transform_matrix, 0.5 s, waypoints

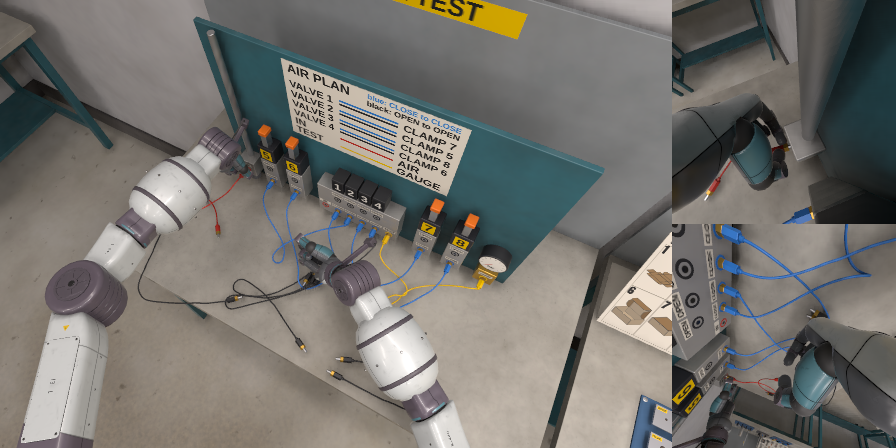R 825 269 937, 19 98 -4, 0 -4 -100, 8, tips 24 38 133, 26 79 136, 9 54 93. L 971 561 870, 27 -32 -91, 0 -94 34, 0, tips 18 -45 133, 28 -69 137, 9 -56 78. Base. Camera 469 -85 1949, 40 25 -88, 49 -87 -3
right matrix: 0.981 0.003 0.194 0.825 -0.194 -0.037 0.980 0.269 0.010 -0.999 -0.035 0.937; gripper: 0.008; thumb: 0.024 0.038 0.133; index: 0.026 0.079 0.136; middle: 0.009 0.054 0.093
left matrix: 0.964 0.004 0.266 0.971 0.093 -0.942 -0.322 0.561 0.249 0.335 -0.909 0.870; gripper: 0.000; thumb: 0.018 -0.045 0.133; index: 0.028 -0.069 0.137; middle: 0.009 -0.056 0.078
base: 0.000 0.000 0.000

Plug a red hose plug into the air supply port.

right matrix: 0.978 -0.004 0.207 0.827 -0.207 -0.035 0.978 0.269 0.004 -0.999 -0.035 0.936; gripper: 0.009; thumb: 0.023 0.037 0.133; index: 0.027 0.079 0.136; middle: 0.009 0.054 0.092
left matrix: 0.966 0.003 0.258 0.980 0.089 -0.941 -0.325 0.556 0.242 0.337 -0.910 0.868; thumb: 0.027 -0.063 0.123; index: 0.031 -0.050 0.124
